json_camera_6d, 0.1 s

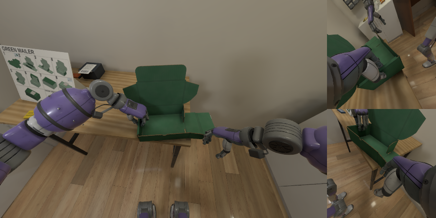R 202 164 454, -21 79 58, -46 -60 65, 52, tips 15 13 124, 21 81 125, 3 79 125, -12 82 121. L -110 68 517, 0 61 79, -100 -2 2, 3, tips 15 -35 124, 20 -53 125, 4 -52 124, -13 -51 122. Base. Head 0 52. Camera 1307, 0 -62 -79
{"right": {"position": [0.202, 0.164, 0.454], "rotation": [-0.861, 0.132, -0.491, -0.465, -0.597, 0.654], "gripper": 0.052, "thumb": [0.015, 0.013, 0.124], "index": [0.021, 0.081, 0.125], "middle": [0.003, 0.079, 0.125], "ring": [-0.012, 0.082, 0.121]}, "left": {"position": [-0.110, 0.068, 0.517], "rotation": [-0.031, 0.789, -0.614, -1.000, -0.024, 0.020], "gripper": 0.003, "thumb": [0.015, -0.035, 0.124], "index": [0.020, -0.053, 0.125], "middle": [0.004, -0.052, 0.124], "ring": [-0.013, -0.051, 0.122]}, "base": [0.000, 0.000, 0.000], "head": [-0.001, 0.908]}

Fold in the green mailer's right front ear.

{"right": {"position": [0.197, 0.158, 0.460], "rotation": [-0.861, 0.136, -0.490, -0.465, -0.602, 0.649], "gripper": 0.054, "thumb": [0.015, 0.012, 0.124], "index": [0.021, 0.081, 0.125], "middle": [0.004, 0.082, 0.125], "ring": [-0.012, 0.081, 0.121]}, "left": {"position": [-0.110, 0.072, 0.522], "rotation": [-0.032, 0.786, -0.617, -0.999, -0.026, 0.019], "gripper": 0.000, "thumb": [0.016, -0.074, 0.103], "index": [0.019, -0.030, 0.112], "middle": [0.005, -0.036, 0.115], "ring": [-0.012, -0.049, 0.120]}, "base": [0.000, 0.000, 0.000], "head": [0.000, 0.907]}
